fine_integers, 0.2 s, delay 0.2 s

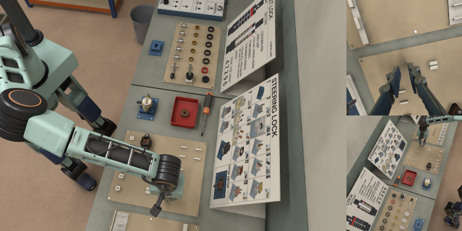R 648 -81 853, -1 0 -100, -92 -39 1, 20. Base. Camera 762 -244 1768, -24 42 -87, 87 50 0
64757,-8060,85274,26121,-17398,-133,1998,0,0,0

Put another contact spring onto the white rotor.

64749,-8183,85052,26127,-17395,-71,1498,-4,-15,0
